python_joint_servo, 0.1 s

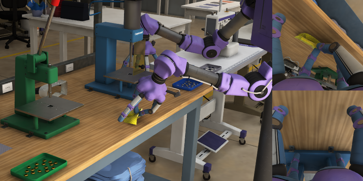R joints 22 29 92 91 -149 -28, 569 -452 42, 0 0 -100, 0 100 0, 195, tips 0 -110 179, 109 0 179, 0 109 179, -109 0 179. L joints 32 -9 78 49 -110 -11, 725 84 39, 29 -37 -88, -53 70 -47, 0, tips 0 9 178, 115 0 177, -4 -7 178, -116 0 177. Camera 1201 1795 737, -25 -91 -32, -97 25 4
right.servo_j([0.384, 0.512, 1.599, 1.589, -2.608, -0.486])
right.gripper.move(0.195)
right.move_thumb(0.000, -0.110, 0.179)
right.move_index(0.109, 0.000, 0.179)
right.move_middle(0.000, 0.109, 0.179)
right.move_ring(-0.109, 0.000, 0.179)
left.servo_j([0.554, -0.154, 1.360, 0.854, -1.927, -0.196])
left.gripper.move(0.000)
left.move_thumb(0.000, 0.009, 0.178)
left.move_index(0.115, 0.000, 0.177)
left.move_middle(-0.004, -0.007, 0.178)
left.move_ring(-0.116, 0.000, 0.177)

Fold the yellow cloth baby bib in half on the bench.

right.servo_j([0.385, 0.511, 1.597, 1.586, -2.608, -0.488])
left.servo_j([0.514, -0.122, 1.403, 0.902, -1.917, -0.207])
left.move_thumb(0.000, -0.021, 0.157)
left.move_middle(0.000, 0.033, 0.145)
left.move_ring(-0.115, 0.000, 0.177)
